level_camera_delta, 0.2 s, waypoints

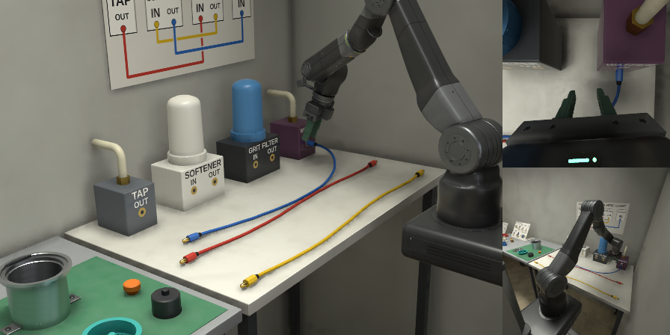R 169 538 1943, -29 94 19, 54 0 84, 40. Camera 640, -1 31 95, 100 3 0

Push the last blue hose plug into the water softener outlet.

R466500445500485500500
